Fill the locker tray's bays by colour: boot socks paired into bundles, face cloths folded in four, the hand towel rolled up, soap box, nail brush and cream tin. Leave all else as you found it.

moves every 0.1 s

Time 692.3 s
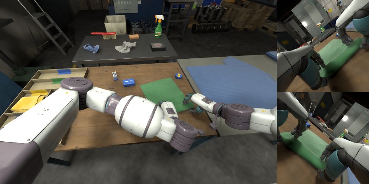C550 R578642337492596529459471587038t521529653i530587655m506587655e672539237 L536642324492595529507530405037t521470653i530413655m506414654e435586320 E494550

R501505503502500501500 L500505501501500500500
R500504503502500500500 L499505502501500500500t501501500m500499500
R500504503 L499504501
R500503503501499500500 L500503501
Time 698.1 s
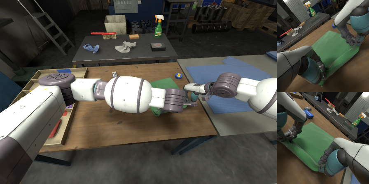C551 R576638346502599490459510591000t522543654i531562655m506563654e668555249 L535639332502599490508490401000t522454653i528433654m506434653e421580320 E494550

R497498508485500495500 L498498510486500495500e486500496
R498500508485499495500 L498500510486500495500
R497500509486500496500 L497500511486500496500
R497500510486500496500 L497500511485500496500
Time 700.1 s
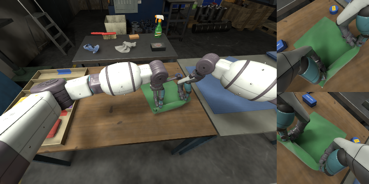C551 R574638352512589456461545580003t522545653i530570656m506569654e655572273 L533640340514583446504445416000t522455653i529434654m506436653e414585316 E494550

R501496497515500505500t500500499i500506498m500506500
R502496497515500505500t499500500i500501499m500502501
R502497495516500504500t499496500i500504500m500505500
R502498492516500504500i500501500m500502500
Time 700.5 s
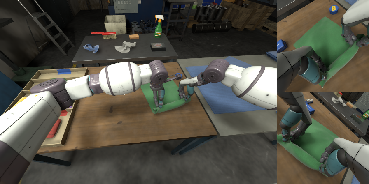C551 R574637351507597476459524588009t521544653i530574655m506573655e662566262 L533640340514583446504445416000t523455654i531434654m506436653e414585316 E494550

R503499490515500505500t500494500i500504500m500505500
R504499488515500505500t500498500i500501500m500501500
R504499488516500504500t500496500i500504500m500504500
R503499488516500504500t500498500i500502500m500501500
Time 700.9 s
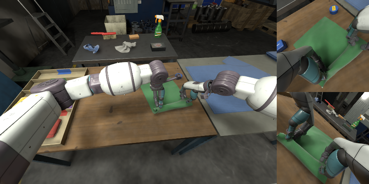C550 R575636348502600498458503591017t521540653i530577654m506577655e668556251 L533640340514583446504445416000t523455654i531434654m506436653e414585316 E494550

R503501489515500505500t500495500i500505500m500505500
R503503490515500505500t501498500i500501500m500501500
R503505491515500505500t501496500i500504500m500504500
R502506491515500504500t500498500i500502500m500501500
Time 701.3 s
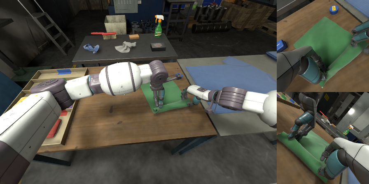C550 R576637345496598519458481589024t521536653i530580655m506581655e671547242 L533640340514583446504445416000t523455654i531434654m506436653e414585316 E494550

R502506493512500503500t500495500i500505500m500505500
R501504495508499502500t500493500i500507500m500507500
R501502498504499501500t500493500i500507500m500507500
Ri500504500
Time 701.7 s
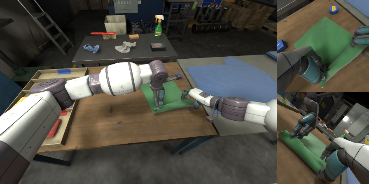C550 R576639343493596529458471586039t521528653i530588655m506588655e671543240 L533640340514583446504445416000t523455654i531434654m506436653e414585316 E494550

hold
hold
R500502501500501500500
R500503502t500499500i500501500m500501500
R500506502500501501500t500495500i500505500m500505500
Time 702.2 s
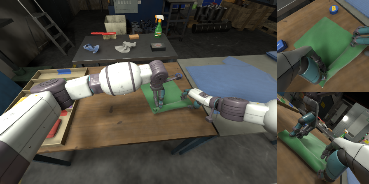C550 R576639344493596529459471586041t521527653i530589655m506589655e671544240 L533640340514583446504445416000t523455654i531434654m506436653e414585316 E494550

R500506502t500499500i500501500m500501500
R500507501t500497500i500503500m500503500
R500507502499500500500i500501500m500501500
R500508502498500500500t500496500i500503500m500503500
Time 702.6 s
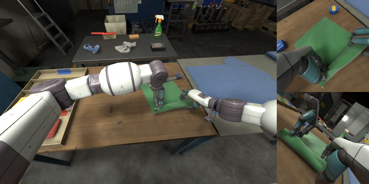C551 R576642344492596528459471587048t521524653i530592655m506592655e671546241 L533640340514583446504446416000t523455654i531434654m506436653e414585316 E494550

R500507503497500499500
R499506502497500499500i500502500m500502500 L500500500499500500500
R499504501
R500502500
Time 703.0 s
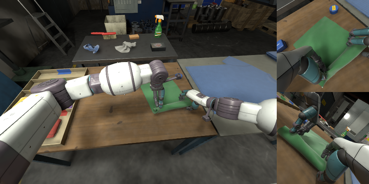C551 R576644345493597525459475588052t521522653i530594655m506595655e670549242 L533640340514583446504445417000t523455654i531434654m506436653e414585316 E494550

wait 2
R500501501t501503500i500497500m500497500
Rt501505500m500498500
R500501501501500500500t501514498i500491499m500495499
R500501501502500500500t501517497i500490498m500494498
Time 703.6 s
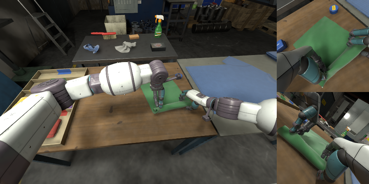C550 R576645345493597525459475588043t522528653i530590654m506592654e670549242 L533640340514583446504445417000t523455654i531434654m506436653e414585316 E494550

Rt502523495i499485497m500491498
R499500501502500500500t502521495i499485497m500490498
Rt501516495i500488497m500491498
Rt500511497i500490498m500492499
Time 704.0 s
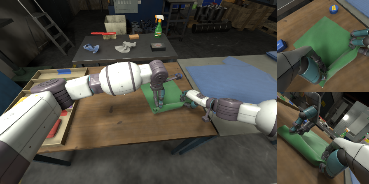C550 R576645346493596527459472587008t524549648i529576652m506581652e670549242 L533640340514583446504445417000t523455654i531434654m506436653e414585316 E494550

R500500501501500501500t500511497i500490498m500494500
Ri500490498m500495500
R500501500501500500500t500513496i500487497m501494499
Ri500487496m501494499
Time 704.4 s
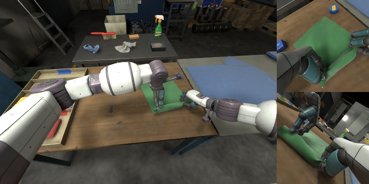C550 R576645346493596528459471587004t524550649i530575653m506575652e670549242 L533640340514583446504445417000t523455654i531434654m506436653e414585316 E494550

Rt500515495i500486496m500494499
R500500501t500516494i500485495m500494498
Rm500494498
R500500501t500517494i499484495m500493498
hold
Rt500518493i499484494
R500500500t500519492i500483493m501493497
hold
Ri500483494
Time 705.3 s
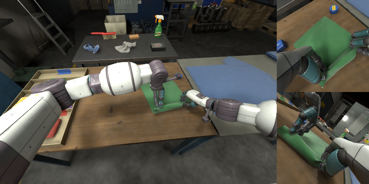C550 R576644346493596529459471587003t524550651i530574654m506573653e670550242 L533640340514583446504445417000t523455654i531434654m506436653e414585316 E494550

hold
hold
R500499502497500499500
R500497503494500498500m500492497
R500495505490500498500
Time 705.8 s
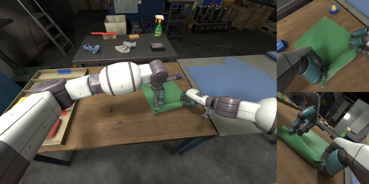C550 R576644347494597524459476588002t524550651i530574654m506572653e670550243 L533640340514583446504445417000t523455654i531434654m506436653e414585316 E494550

R499495506486500497500t500520492
R498494507484500496500i500483493
R498494507483500496500
R498494507483500496500
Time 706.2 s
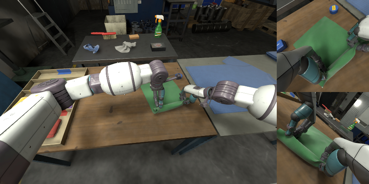C551 R576642348499600502459498591002t524549651i530573654m506571653e669554247 L533640340514583446504445417000t523455654i531434654m506436653e414585316 E494550

R498494507484500496500i499483494e492515523
R497495507484500495500e490516526 Le499497501
R497496508483500495500
R497497508483500495500t500522491
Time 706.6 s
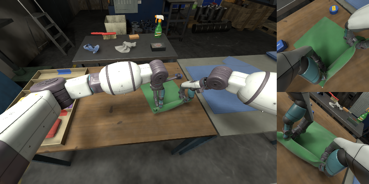C550 R575640350505598479459521589002t524548652i530572654m506570653e665561257 L533640340514583446504445417000t523455654i531434654m506436653e414584317 E494550

R497500508483500496500m501493498
R498499510484500496500
R498499511484500495500i500484494
R498499509486500495500t501523491i500483494m500494497
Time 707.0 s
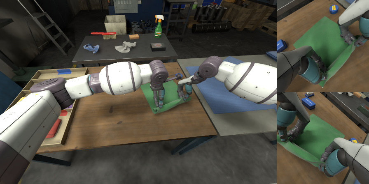C550 R574639353510590458460542581002t524548652i530571654m506569653e658569269 L533640340514583446504445417000t523455654i531434654m506436653e414584317 E494550

R498500506490500497500
R499500503494500498500t500524490m500494497
Rt500525490
Rm500493497
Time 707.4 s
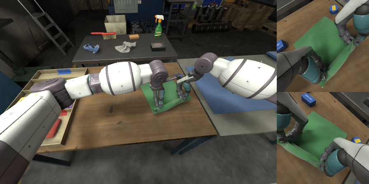C551 R574639354512587451461549578002t525547652i531570654m506569653e654572275 L533640340514583446504445417000t523455654i531434654m506436653e414584317 E494550

hold
hold
R500501501499500499500i499483493 L499500502499500500500
R500501503497500499500 L498501504498500499500
R499502505495500498500 L497501505497500499500
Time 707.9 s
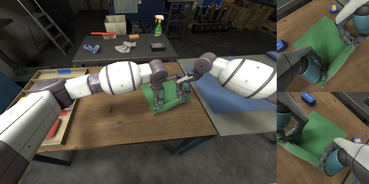C550 R574639354513586450462551577002t525547652i531571654m505569653e653572277 L533640340514582445504444417000t523455654i531434654m506436653e414584317 E494550

R498503505493500498500 L497502506496500499500
R497504505492499498500 L497502507495500499500
R498504506492499498500 L497503507495500498500
R498504507493500498500 L497503507496500498500
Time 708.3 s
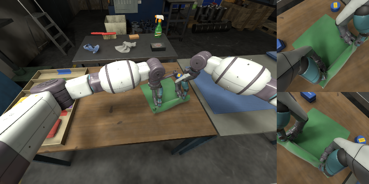C551 R573640356516580442463559571002t525547652i531570654m505568653e649575282 L531641343516578440503439421000t523455654i531434654m506436653e414585316 E494550

R498503506494500498500 L497502507496500499500
R498503505495500498500 L497503506496500499500
R499503505496500498500 L498504505497500499500
R499505505497500499500m501494498 L498505506497500499500
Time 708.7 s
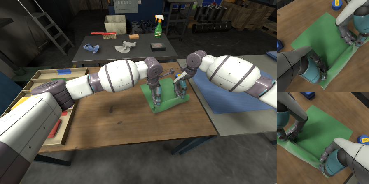C551 R573642358517575436464565567002t525547652i531570654m505568653e645577287 L530642345517575436502435424000t523455654i531434654m506436653e414586316 E494550

R499505505497500499500 L499504506497500499500
R499504505 L499504505
R499503504498499499500 L500503503498500500500
L500502502
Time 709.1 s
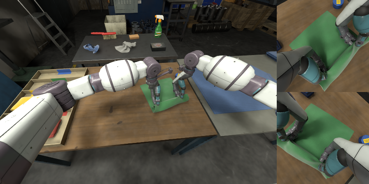C551 R572643360518572434465568565002t525547653i531570654m506568653e642579290 L530643347518572433502432427000t523455654i531434654m506436653e415587316 E494550

hold
hold
hold
hold
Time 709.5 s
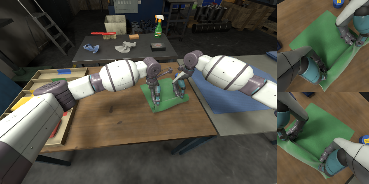C550 R572643360519572433465568564002t525547653i531570654m506568653e642579290 L530643347518572433502432427000t523455654i531434654m506436653e415587316 E494550

R500500501 L500499501
R499501502 L499499503
R499501503 L499500505
R499500503 L499501506500500499500
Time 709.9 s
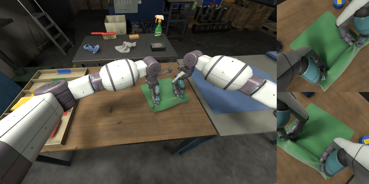C550 R572643360519572433465568564002t525547653i531570654m506568653e641579291 L530643348518572433502432427000t523455654i531434654m506436653e415587316 E494550

R500500504500501501500 L499500507
R499500504 L499500507
R499501503 L500500506
R499501502 L500500503
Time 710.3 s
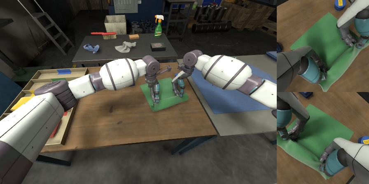C551 R572644362517572433465568564002t525547653i531570654m506568653e641580291 L530643351518572433501432427000t523455654i531434654m506436653e416587316 E494550

hold
L499500500
hold
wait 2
R500499503503500501500t499521492i498487495m500496498 L500500502503500501500t502472490i498516494m500504498
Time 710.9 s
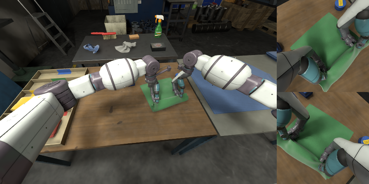C551 R572644362517572433465568564001t525547653i531570654m506568653e641580291 L529643351518572433501432427000t523455654i531434654m506436653e416587316 E494550

R500498505506500501500t499518494i498488496m500497499 L500499504507500502500t500482495i499508497m500500499e498493503
R499497507510500502500t498513495i499492497m500499499 L499498504511500503500t499497498i499496499m500493501e495490503
R498497506513499504500t498504499i500497499m500502501 L499498503514500504500t499498499i500497500m500495502
R499497505516500504500t497494500i500505500m500507501 L499498502515500504500t499502499i500495500m500493501
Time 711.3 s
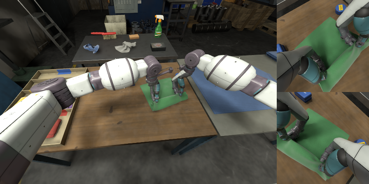C551 R571643365515581443463558572003t524547653i530571654m506570653e643579288 L529643353515581443504442418003t522454653i530430654m506431654e414584317 E494550

R500498502516500504500t497496500i500502500m500504501e519491478 L500498501516500504500m500496501
R501497499516500504500t497493500i500504500m500506500 L500497499516500504500t500506500i500493500m500495500
R501497497515500505500m500503500 L501497497515500504500t500502500i500498500m500499500
R501496494514500505500t499493500i500505500m500505500 L502497494514500504500t500504500i500496500m500496500
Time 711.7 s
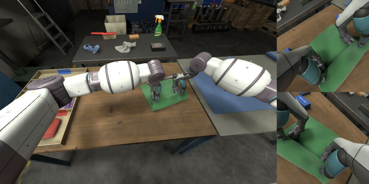C551 R571642366511592462460539583016t521539653i530576654m506577654e651575279 L529643354511592462506462408013t521459653i530425654m506426654e413581317 E494550

R501496493514500504500t500498500i500502500m500501500 L503496491514500504500t500502500i500499500m500498500
R503495491514500504500t501497500i500504500m500504500 L503495488514500504500t500505500i500495500m500495500e503493504
R504496490513500504500i500502500m500502500 L503494486513500504500t500502500i500498500m500498500
R504496489513500504500t501495500i500505500m500505500 L503494486513500504500t500505500i500496500m500496500
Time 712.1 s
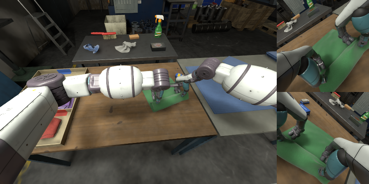C551 R572640364506598480459521589024t521535653i530580654m506581654e658571268 L530641350506598481508480402021t521462653i530421654m506421655e414579319 E494550

R502497489514500504500t500498500i500502500m500502500 L504495485513500504500t500502500i500499500m500498500
R501498489514500504500t500496500i500504500m500504500 L504497486513500504500t500505500i500495500m500495500
R502499489513500504500t500498500i500502500m500502500 L505498486513500504500t500502500i500498500m500498500
R503500489511500504500t500495500i500505500m500505500 L505500487512500504500t500505500i500495500m500496500e514498504
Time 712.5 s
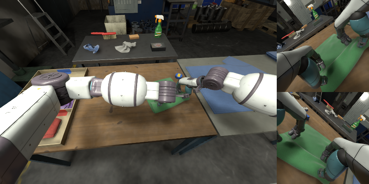C550 R572640360501600499458501591032t521532653i530584654m505585654e664564258 L531639345501600500509499400029t521466653i530417654m506417655e417579320 E494550

R504500490510500503500t500498500i500502500m500502500 L504502488510500504500t500502500i500498500m500499500e514498504
R504500490510500503500t500496500i500504500m500504500 L503503488510500504500t500505500i500496500m500495500e513500503
R502501490510500503500t500498500i500502500m500502500 L503503487510500503500t501502500i500499500m500498500e513503503
R502501491510500503500t500497500i500502500m500502500 L503502487510500503500t501504500i500496500m500495500e514502503
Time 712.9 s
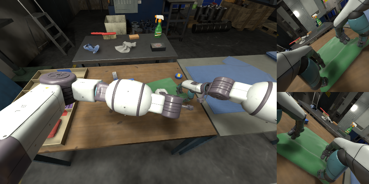C551 R573639357497599513458487590040t521528653i530588654m505589654e667559250 L532640341497599514508515401037t521470653i530414654m506413655e422579321 E494550

R502502491510500503500t500500501i499500500m501500500 L504502488510500503500t500502500i500498500m500499500
R503502491510500503500i500499500 L504502488510500503500i500498500m500498500
R503503491510500503500t500501500m500499500 L504504488510500503500t500499500i500501500m500501500
R502503493508500502500 L503503490508500503500t500496500i500502500
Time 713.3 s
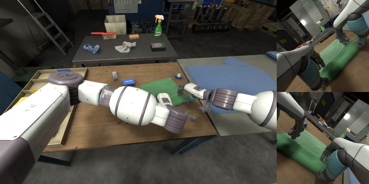C550 R574640354493596527459473587040t521528654i530588654m506589654e669554245 L534640337493596528508529404040t521472653i530412654m506411655e428581322 E494550

R502502494506500502500 L502502492506500502500t500499500i500501500
Lt500498500i500501500m500501500
R500501499 Lt500501500
hold
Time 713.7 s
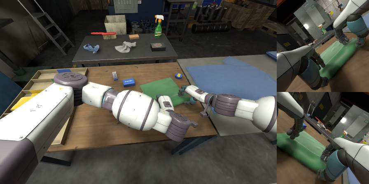C550 R574640352492594532460467585040t521528653i530588654m506588654e670553243 L534641335492594533507534406036t521470653i530413654m506413655e431581322 E494550

hold
Li500499500
hold
R501501500 L500501500499500500500
R501503500i500501500m500501500 L499503500498500500500t500501500m500499500
R501505500 L499505500497500499500
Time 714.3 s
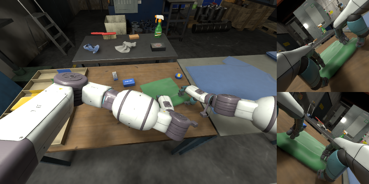C550 R575641352492594532460467585040t521528653i530588654m506588654e670553243 L534641335492594532507533406038t521471653i530413654m506413655e431582322 E494550

R500505499t500499500 L499506499496500499500t500502500i500499500e496501499
R500505499 L499505499495500499500m500499500
R500504500500499500500 L499504500496500499500
R500504500 L500503500497500499500
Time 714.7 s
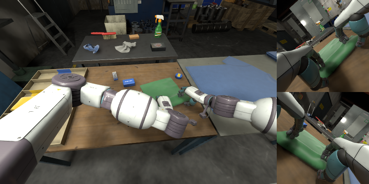C550 R575643352492594532459467585041t521527653i530589655m506589654e670554243 L534644334493596527507527404041t521473653i530412654m506412655e429582321 E494550

R500502501 L500503500
L500501500499500500500
hold
hold
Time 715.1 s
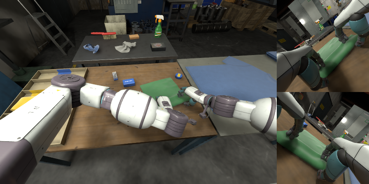C551 R575644352491594532459467585041t521527653i530589655m506589654e670554243 L534644334493597525507525404041t521473653i530412654m506411655e428583321 E494550

hold
R500501500 L500500501t500498500i500502500m500502500
R499502501t501505500i500497500m500498500 L500500502t501496500i500503500
R499502502501501500500t500501500i500499500m500499500 L499500503t500499500i500501500
R499501502t500504500i500496500m500496500 L499500503501500500500t500497500i500503500m500504500
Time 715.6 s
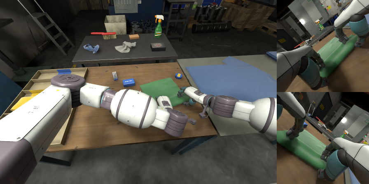C550 R574644353492594532459467585037t522530653i530587655m506588654e669555243 L534644335493597525507525404036t522470653i530414654m506413655e428583321 E494550

R499501502501500500500t500504500i500495500m500495500 Lt500497500i500505500m500505500
R499501502 L500501502m500505500
R500501502501500501500t500504500i500495500m500495500 L500501502t500497500i500505500m500505500
R500501501t500503500i500495500m500495500 L500500503t500497500i500505500m500505500
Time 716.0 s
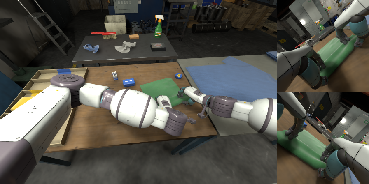C550 R574644353491594533459466585029t522533653i530582655m506583654e669556244 L533644336493596526507526404029t522467653i530419654m506418655e428583321 E494550

R499501501502500500500t500503500i500495500m500495500 L500500502502500500500t500497500i500505500m500505500
R499500501502500500500t500504500i500495500m500495500 L499500501503500501500t500495500i500505500m500505500
R499500501503500501500t500504500i500495500m500495500 L499501500504500501500t500497500i500504500m500504500
R500500501t500504500i500495500m500495500 L500500501504500501500t499496500i500504500m500504500e505496502
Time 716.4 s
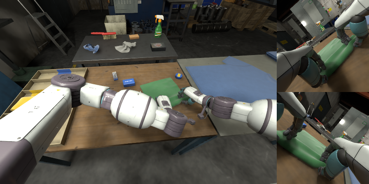C551 R574644354491593536460463584017t522538653i530575655m506576654e669557243 L533644336493595529507530405017t522463653i530425655m506425655e428583321 E494550

R499501501502500501500t500504500i500496500m500495500 L500500500504500501500t499497500i500504500m500504500
R499499501503500501500t499504500i500495500m500495500 L500500501504500501500t500496500i500505500m500504500
R499500501503500501500t499505500i500494500m500495500 L499501500504500501500t500496500i500505500m500506500
Rt500505500i500494500m500495500 L500500501504500501500t500496500i500506500m500506500
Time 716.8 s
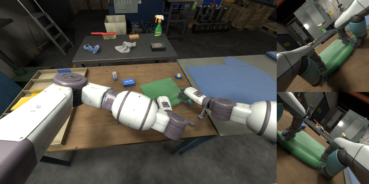C551 R574644355489591539460460583009t521541654i530571655m506570655e669558243 L533645337491594534507535407008t521459653i530431655m506430655e430582321 E494550

R500501501501500500500t500506500i500493500m500494500 L500500500503500501500t500496500i500506500m500506499
R500501501501500500500t500502499i500492498m500494499 Lt500496500i500506499m500506499
Ri500496498m500493499 Lt500495500i500506499m500505500
Rt500513497i499491497m500497498 L500500500t500495500
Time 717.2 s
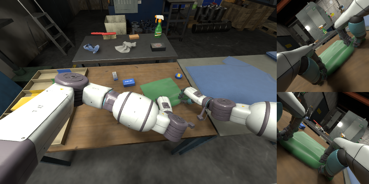C550 R573645355489591541460459582006t522539654i530566655m505565655e669558243 L533644337491592537507538408000t522455653i530437655m506437655e431582322 E494550

Rt501524493i499485495m501495497 Lt500494500
Rt503533489i499479492m501492495 Lt500493499
Rt503534487i499479491m501490495 Lt500492499
Lt500489497i499507498m500504498
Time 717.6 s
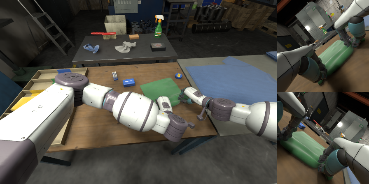C550 R574645355489591541460459582001t523543654i533563655m506565654e669558243 L533644337490592537507537408000t522452654i530438655m506438655e431582322 E494550

R500500500 Lt502479492i499514494m501508496
Ri501479491 Lt503471487i498519491m501511494
hold
hold
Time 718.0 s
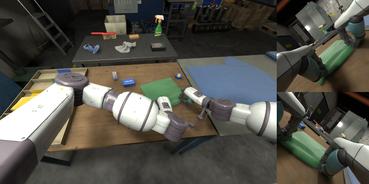C550 R574644355489591541460459582001t521543654i529564655m506564654e669558243 L533644337490592537507537408000t520445652i532441654m505444653e431582322 E494550

R500499502497500499500 L500498501498500499500m501505497
R500497503494500498500 L500496503495500499500
R499494505491500498500 L500494505492500498500
R499492505488500497500 L500493506490500497500e489495500
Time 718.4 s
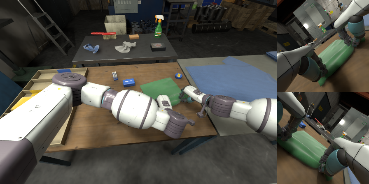C550 R574644356491594534460465585001t522543654i530564655m506564654e669557245 L533643338492595531507532405000t519444651i532441654m505443653e429581321 E494550

R499491506487500496500t503533487 L500492506489500497500e487494500
R499491505487500496500m501491496 L500492507489500497500e487495500
R499493504489500497500 L499493505490500497500t505478490e489497499
R500494503491500498500 L499495503493500498500
